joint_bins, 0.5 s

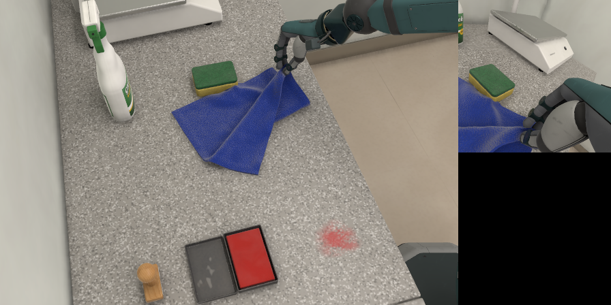R joints 8 12 109 19 28, 621 -53 74, 15 26 -95, 86 -51 0, 4, tips 15 38 124, 21 56 125, 5 58 125. Torso joints 477. Camera 335 609 823, 31 -46 -83, -86 -51 -4

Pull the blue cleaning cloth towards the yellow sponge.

131 150 120 115 125 6 128 128 128 128 128 128 128 128 128 128
